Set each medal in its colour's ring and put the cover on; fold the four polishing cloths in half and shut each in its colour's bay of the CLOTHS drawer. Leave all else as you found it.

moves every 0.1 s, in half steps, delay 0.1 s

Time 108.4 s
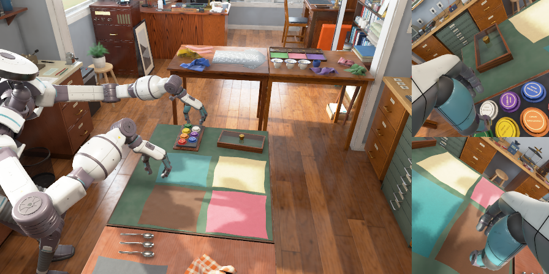C534 R445732527500600500599500485043t521526654i530590654m506590654e364697430 L482743657501600500400501503050t521477653i530407654m506407654e353719698

L484474497499480502500
L486478496502482501500
L488482497502486501500
L493486497500490500500
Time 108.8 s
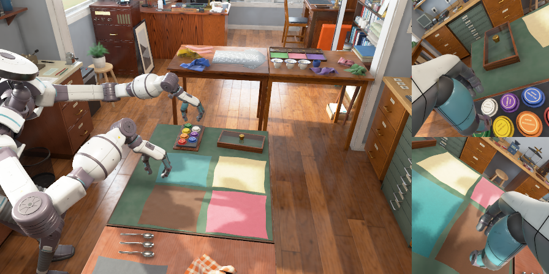C534 R445732527500600500599500485043t521526654i530590655m506590654e364697430 L479738656500600499401500488050t521477653i530407654m506407654e352718699

L496492500500494500500
hold
L500498500
hold
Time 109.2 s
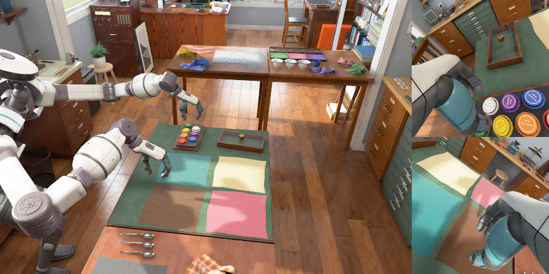C534 R445732527500600500599500485043t521526654i530590655m506590654e364697430 L477736656501600499402500483050t521477653i530407654m506407654e353717699

hold
hold
B505503495
B514509487
B524516478
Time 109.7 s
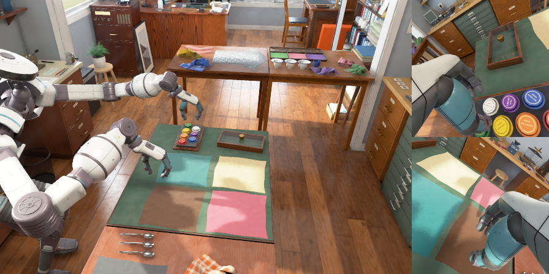C534 R445732526500600500599500484043t521526654i530590655m506590654e364697430 L478735655501600500401501483050t521477653i530407654m506407654e354717699

B533522470
B540527463
B546531458
B550533455
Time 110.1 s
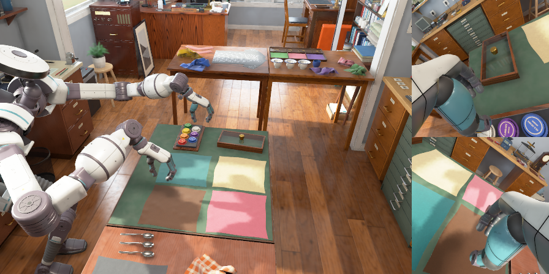C534 R452732521500600500597500476043t521526654i530590655m506590654e364697431 L496736647501600500400500491050t521477653i530407654m506407654e375717701

B552533453
B551532453
B548531456
B543528461
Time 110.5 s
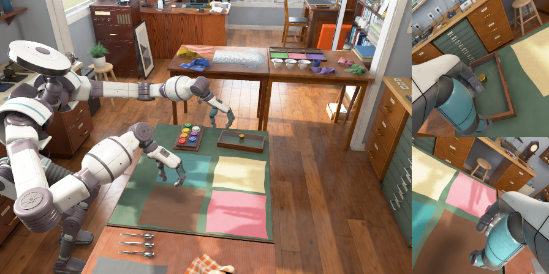C534 R463732512500600500593500463043t521526654i530590655m506590654e363697435 L524736630500600499400500505050t521477653i530407654m506407654e411717700

B536524467
B528518474
B518512482
B509506491
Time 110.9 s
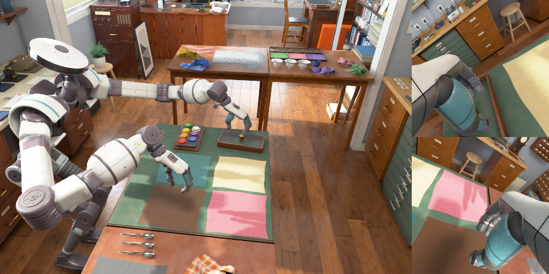C534 R471732504500600500589500454043t521526654i530590655m506590654e364697437 L543736616500600499401500515050t521477653i530407654m506407654e438717696

hold
hold
hold
hold
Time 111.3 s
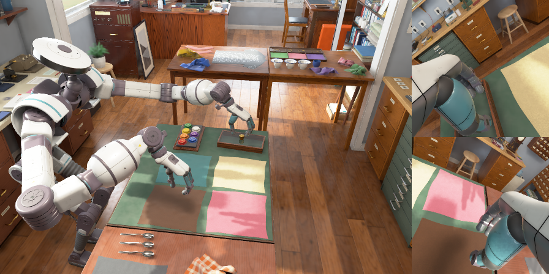C534 R471732502500600500588500453043t521526654i530590654m506590654e363697437 L545736613500600500401500516050t521477653i530407654m506407654e442717696

hold
hold
hold
L501502506500496500500
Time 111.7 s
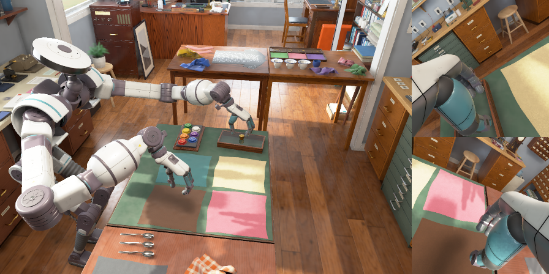C534 R471732502500600500588500453043t521526654i530590654m506590654e363697437 L545736613500600499401500516050t521477653i530407654m506407654e442717696

L505504513500492500500
L506508519500486500500
L508510525500482500500
L509512531500480500500
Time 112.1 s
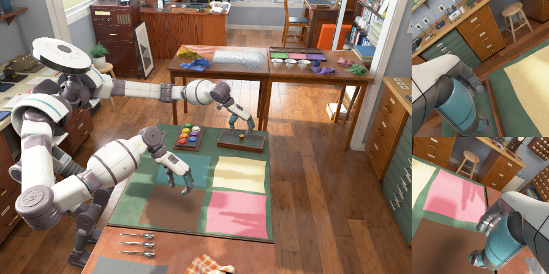C534 R471732502500600500588500453043t521526654i530590655m506590654e363697437 L546737615500600499401500511050t521477653i530407654m506407654e441717696

L511510533502480500500
L513510533502482500500
L513508531502482500500
L513510533500480500500
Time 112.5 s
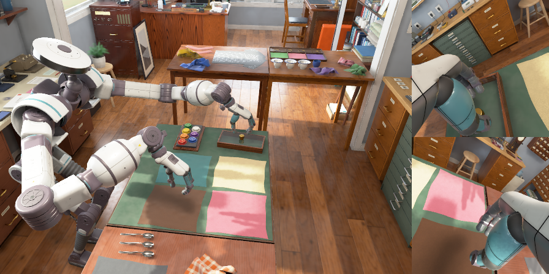C534 R471732502500600500588500453043t521526654i530590655m506590654e363697437 L548739622500600500400500497050t521477653i530407654m506407654e441718697

L511510531500480500500
L508516527502486500500
L504520518502492500500
L503522510
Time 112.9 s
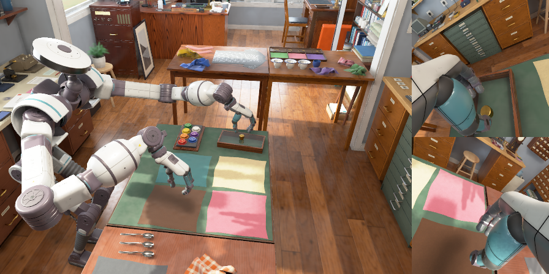C534 R471732502500600500588500453043t521526654i530590655m506590654e363697437 L550741628500600500401500484050t521477653i530407654m506407654e440719697

L501516506e495502508
L500508502e497498506
hold
hold
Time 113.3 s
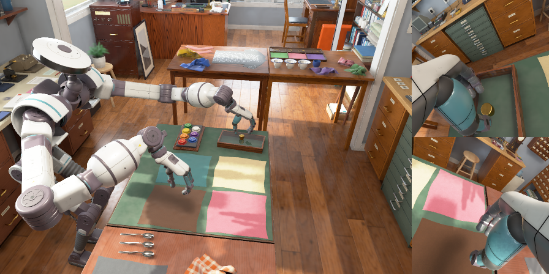C534 R471732502500600500588500453043t521526654i530590655m506590654e363697437 L551745630500600500402500482050t521477653i530407654m506407654e440720698

hold
L500508498t500498500i500501500m500502500
L498518496m500501500
L496524496t501494500i500503500m500502500
L496526498t500499500i500502500
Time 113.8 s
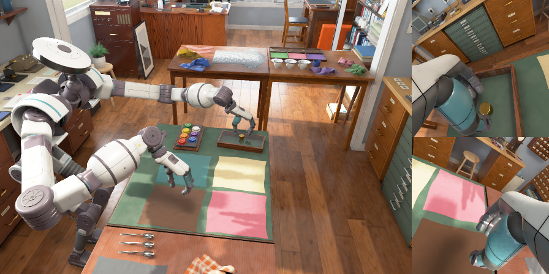C534 R471732502500600500588500453043t521526654i530590654m506590654e363697437 L551746630500600500402500483048t521476653i530407654m506408654e439720698

L496524498t500497500i500502500
L496522498500498500500t500502500i500500501
L496514498
L498510498
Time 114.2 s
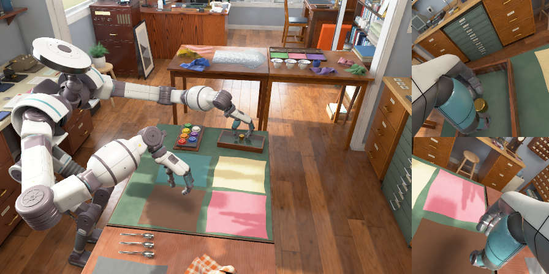C534 R471732502500600500588500453043t521526654i530590654m506590654e363697437 L550751629500600500402500482044t522473653i530409655m506409654e439723698

Li500500499
L500502500
hold
hold
Lt500499500i500501500m500501500
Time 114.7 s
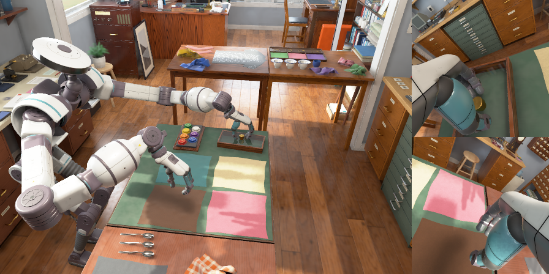C534 R471732502500600500588500453043t521526654i530590655m506590654e363697437 L550752629500600500402500482046t522475653i530409654m506409654e438724698

Lt500496500i500504500m500505500
hold
Lt500496500i500504500m500505500
Lt500497500i500504500m500505500
Lt500497500m500505500
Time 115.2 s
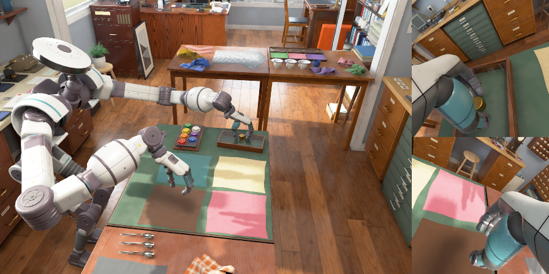C534 R471732502500600500588500453043t521526654i530590655m506590654e363697437 L550752629500600500402500482037t522471653i530413654m506414654e438724698

Lt500497500i500503500m500505500
Lt500497500i500503500m500505500
Lt500496500i500503500m500505500
Li500504500m500505500
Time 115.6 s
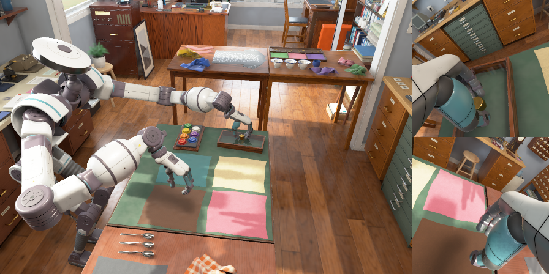C534 R471732502500600500588500453043t521526654i530590655m506590654e363697437 L550752629500600500402500482029t522468653i530417654m506420655e438724698

L500500500t499496500m500499500
L500498502t499496500i500504500
L500496502t500496500i500504500
Lt500496500i500501500
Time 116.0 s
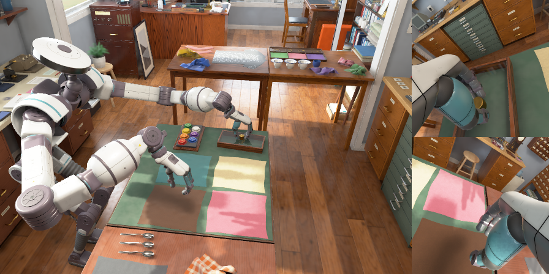C534 R471732502500600500588500453043t521526654i530590654m506590654e363697437 L550752629500600500402500482023t521464653i530421654m506420655e438724698

Lt501493498i500503499m500504499
Lt501487496i500507497m500506498
Lt501485495i500509497m500506498
Lt501483495i500511497m500505498
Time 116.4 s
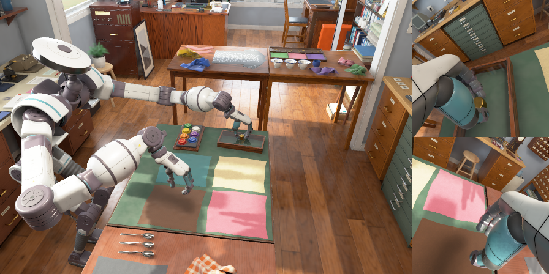C534 R471732502500600500588500453043t521526654i530590655m506590654e363697437 L550752629500600500402500482019t522462653i530423654m506422654e438724698

Lt502481494i499512497m500506498
Lt502478493i499514496m500507498
Lt503475492i499515495m501508497
L500498500t503474491i499516494
L502494500t503472490i499518494m501510497
L500490500
L498484498
L496480498
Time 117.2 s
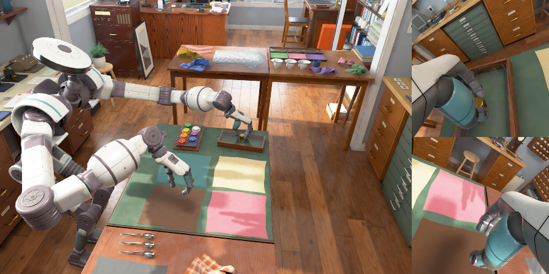C534 R472732502500600500588500453043t521526654i530590655m506590654e363697437 L550751629500600500402500482017t521461653i530424654m506423655e438723698

L498476500
L500472500
L500470500e506482503
L500476500
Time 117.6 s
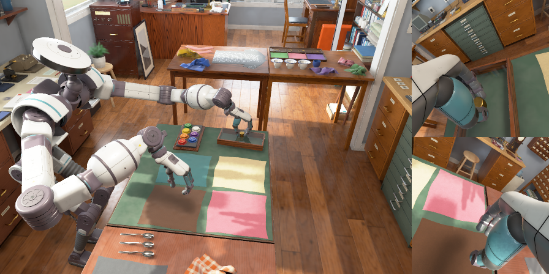C534 R471732502500600500588500453043t521526654i530590654m506590654e363697437 L550747629500600500402500482017t521461653i530424654m506423655e439722698

L500486500
hold
hold
hold
L494490501500504500500
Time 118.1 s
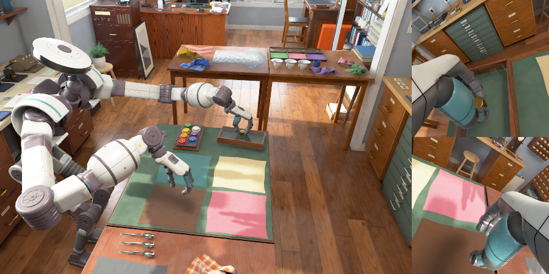C534 R472732502500600500588500453043t521526654i530590654m506590654e364697437 L550745629500600500402500482017t521461653i530424654m506423655e440720698

L486482503500508500500
L480474504500510500500
L476474504500512500500
L472474503498516500500
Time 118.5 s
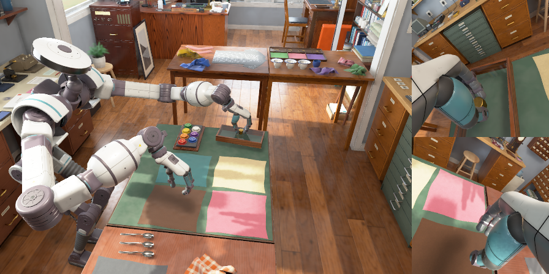C534 R472732502500600500588500453043t521526654i530590655m506590654e363697437 L547742629500600500401500486017t521461653i530424654m506423655e439719701

L469478505498518500500
L465484509500520500500
L461492508500522500500
L459496510500524502500
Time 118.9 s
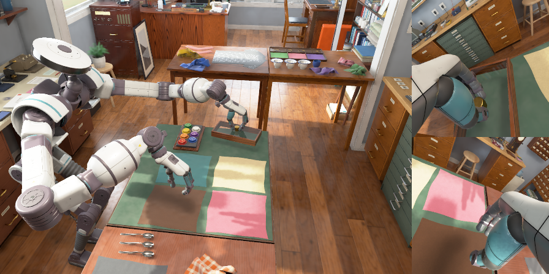C534 R472732502500600500588500453043t521526654i530590655m506590654e363697437 L541738630501600500400501499017t522461653i530424654m506423655e436719707

L459498510500524502500e474498542
L459498510500524500500e474496542
L459498508498522500500e474500540
L457498508498522502500e475500536
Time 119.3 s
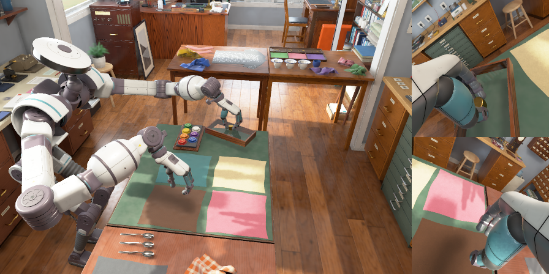C534 R472732502500600500588500453043t521526654i530590655m506590654e363697437 L533738632501600500401501516017t521461653i530424654m506423655e430719716

L457496510500524502500
L457494510500524502500
L457496510500524502500
L459496510500524502500
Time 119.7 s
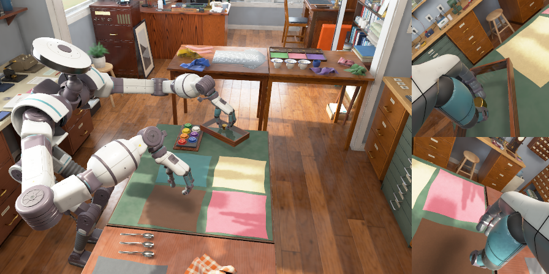C534 R471732502500600500588500453043t521526654i530590655m506590654e363697437 L524738634501600500405500533017t521461653i530424654m506423655e425720723

L459496510498524502500
L459496510498524500500
L457496510500522500500
L457496510500522502500
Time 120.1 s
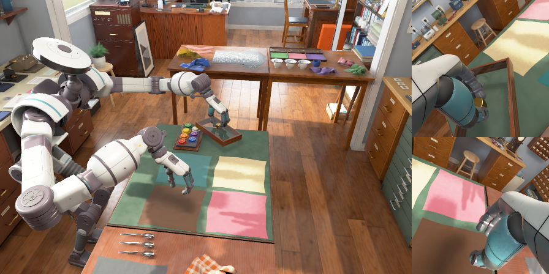C534 R472732502500600500588500453043t521526654i530590655m506590654e363697437 L515737636501600500413501549017t521461653i530424654m506423655e419719730

L457496510500524502500
L457496512500524502500t502473490m501510495
L457500510500524502500e473490530
L457500508500524502500e473490530
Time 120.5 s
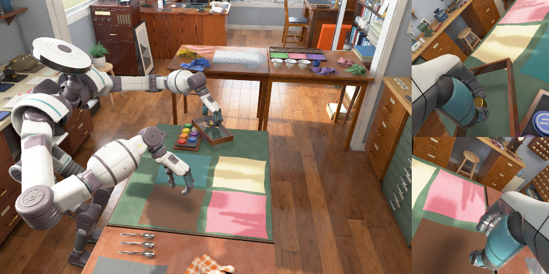C534 R472732502500600500588500453043t521526654i530590655m506590654e363697437 L506737638501600500422500563017t521461653i530424654m506423655e414718736

L457500508500524502500
L455498508500522502500
L457498508498522500500
L457496510498524500500
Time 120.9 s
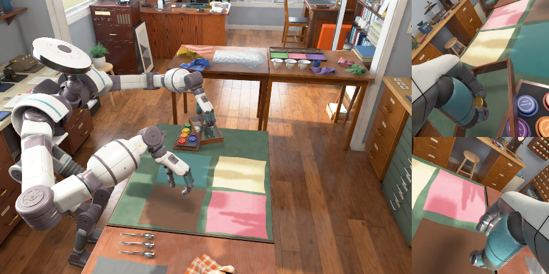C534 R471732502500600500588500453043t521526654i530590655m506590654e363697437 L496738640500600500434500575017t521461653i530424654m506423655e408717741

L457496512500524502500
L457494510500524502500
L457496508500524502500
L461496508500522502500
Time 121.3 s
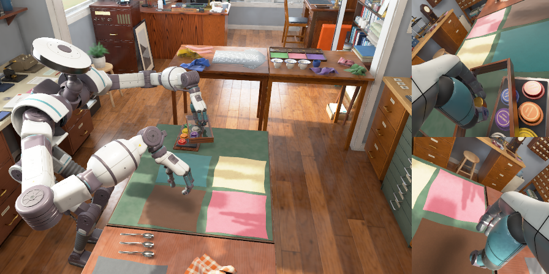C534 R471732502500600500588500453043t521526654i530590655m506590654e363697437 L487737642501600499448501585017t521461653i530424654m506423655e403715746

L463496509500520502500
L465498509500520502500
L469500509502518500500
L473500506500516500500
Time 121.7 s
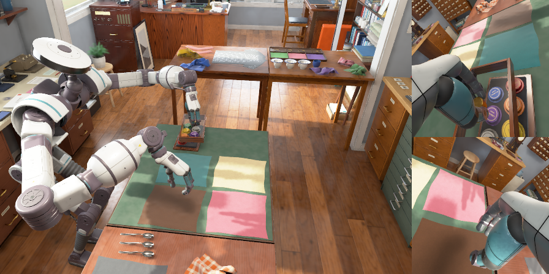C534 R471732502500600500588500453043t521526654i530590655m506590654e363697437 L479737644500600499462501592017t521461653i530424654m506423655e399714749

L478502504500512502500
L486508503500508502500e493494505
L494514501
L500512500
